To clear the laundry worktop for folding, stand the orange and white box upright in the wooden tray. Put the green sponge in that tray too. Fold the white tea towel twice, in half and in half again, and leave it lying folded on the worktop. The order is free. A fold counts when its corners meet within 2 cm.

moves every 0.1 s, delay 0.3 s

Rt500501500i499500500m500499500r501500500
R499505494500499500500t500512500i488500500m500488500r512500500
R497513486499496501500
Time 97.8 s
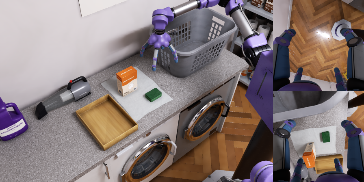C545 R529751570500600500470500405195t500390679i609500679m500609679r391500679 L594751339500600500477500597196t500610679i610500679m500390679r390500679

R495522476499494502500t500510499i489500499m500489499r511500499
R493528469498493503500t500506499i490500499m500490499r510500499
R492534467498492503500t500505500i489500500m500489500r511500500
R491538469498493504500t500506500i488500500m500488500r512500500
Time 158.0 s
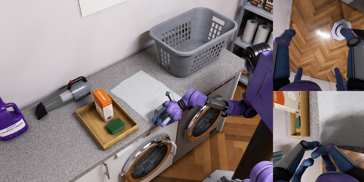C545 R522808490423563488562569463000t500490679i481500647m500510679r466500632 L594751339500600500477500597196t500610679i610500679m500390679r390500679

Rm500508501
Rm500508500
Rm500508500
Rm500508500
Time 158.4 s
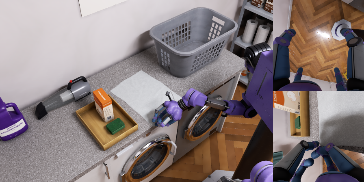C545 R522808490423563488562569463007t500490679i481500647m500517680r466500632 L594751339500600500477500597196t500610679i610500679m500390679r390500679

Rm500508500
Rm500508499
Rm500508499
Rm500508499
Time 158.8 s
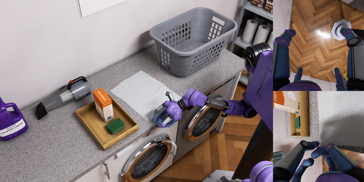C545 R522808490423563488562569463017t500490679i481500647m500527680r466500632 L594751339500600500477500597196t500610679i610500679m500390679r390500679

Rm500509499
Rm500510500
R499501500m500512501
R497507500
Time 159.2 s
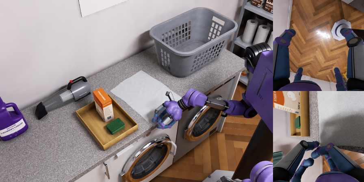C545 R522808490423563488562569463025t500490679i481500647m500535679r466500632 L594751339500600500477500597196t500610679i610500679m500390679r390500679

R496513500
R497514500
R498511500
Rt500501500
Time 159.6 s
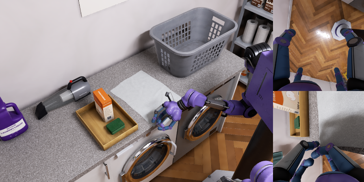C545 R521810490423563488562569463038t500491678i481500647m500548679r466500632 L594751339500600500477500597196t500610679i610500679m500390679r390500679

R500502500t500501499
Rt500502499
hold
hold
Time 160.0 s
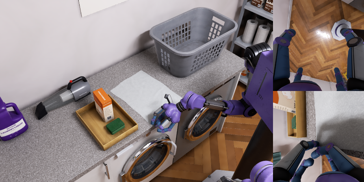C545 R520813490423562488562569463039t500491679i481500647m500549679r466500632 L594751339500600500477500597196t500610679i610500679m500390679r390500679

R502501498500499500500
R503501497499497500500
R504500496498497499500
R503500496498497499500
R502501497
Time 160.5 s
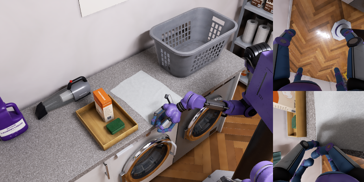C545 R521813490423562487562569463039t500490679i481500647m500549679r466500632 L594751339500600500477500597196t500610679i610500679m500390679r390500679

R501501499
hold
hold
Rm500492502
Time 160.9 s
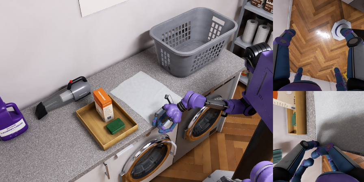C545 R522813488424563483564568464039t500491678i481500647m500549679r466500632 L594751339500600500477500597196t500610679i610500679m500390679r390500679

hold
Rm500492502
Rm500489499
Rm500488498
Rt500499500m500488498
hold
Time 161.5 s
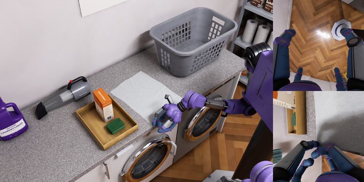C545 R522813488424563483564568464033t500491678i481500647m500543681r466500632 L594751339500600500477500597196t500610679i610500679m500390679r390500679

hold
Rt500499501
hold
hold
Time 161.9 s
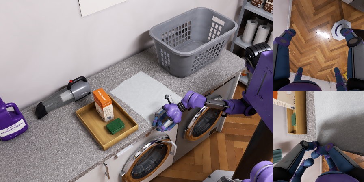C545 R522813488424563483564568464019t500491678i481500647m500529680r466500632 L594751339500600500477500597196t500610679i610500679m500390679r390500679

hold
R500497500
R500494500
R499494500
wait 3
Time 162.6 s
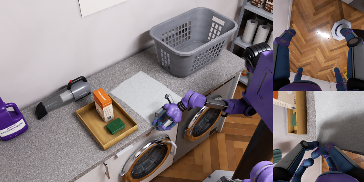C545 R522812488424563483564568464018t500490679i481500647m500528679r466500632 L594751339500600500477500597196t500610679i610500679m500390679r390500679

Rm500492500
hold
Rm500492500
Rm500492499
Rm500492499
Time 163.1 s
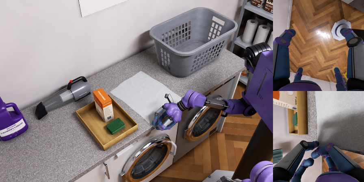C545 R522812488424563483564568464015t500490679i481500647m500525680r466500632 L594751339500600500477500597196t500610679i610500679m500390679r390500679

Rm500492499
Rm500493499
Rm500496500
hold
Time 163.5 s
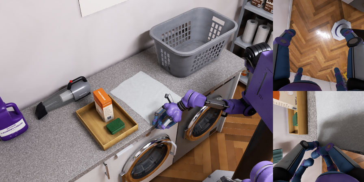C545 R522812488424563483564568464007t500490679i481500647m500516679r466500632 L594751339500600500477500597196t500610679i610500679m500390679r390500679

hold
R500497501497501501500
R500494502495503502500
R500493504493504504500
R500493504492504504500
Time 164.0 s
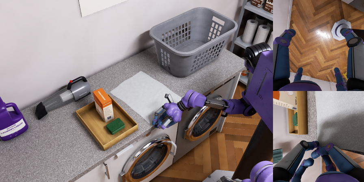C545 R522812488424563483564568464001t500490679i481500647m500511679r466500632 L594751339500600500477500597196t500610679i610500679m500390679r390500679

R501492505491504504500
R500491505490505505500
R500491507490505506500
R500492509490506506500
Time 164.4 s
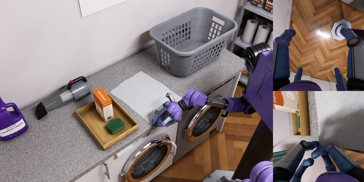C545 R522809490420558481559567455001t500490679i481500647m500510679r466500632 L594751339500600500477500597196t500610679i610500679m500390679r390500679

R500493511489506505500
R500495511489506505500
R499495514490507506500
R499495515490508506500
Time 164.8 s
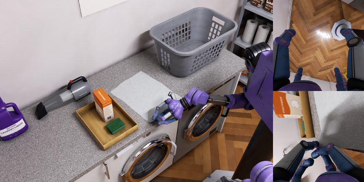C545 R522805492415548480550563441001t500490679i481500647m500510679r466500632 L594751339500600500477500597196t500610679i610500679m500390679r390500679

R499495516490507505500
R499496518491507505500
R499496518491507506500
R499496518491507506500
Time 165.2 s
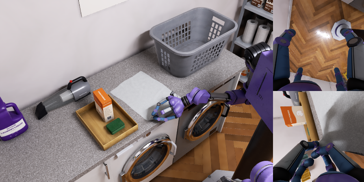C545 R521802498410539482539557427001t500490679i481500647m500510679r466500632 L594751339500600500477500597196t500610679i610500679m500390679r390500679

R498496517491506505500
R498497517492506505500
R499496516493505505500
R499496515493505505500
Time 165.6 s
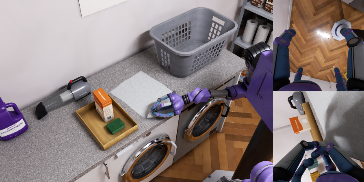C545 R521800506405529486527548417001t500490679i481500647m500510679r466500632 L594751339500600500477500597196t500610679i610500679m500390679r390500679

R498496516494505504500
R498497516494505504500
R498496516495504504500
R498497516495504503500
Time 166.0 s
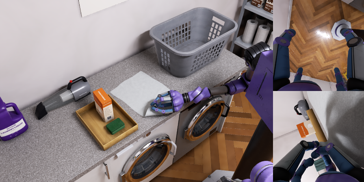C545 R520798513403521490518540410001t500490679i481500647m500510679r466500632 L594751339500600500477500597196t500610679i610500679m500390679r390500679

R498497517495505503500
R498497518495505503500
R498498517496504503500
R498498513497503502500
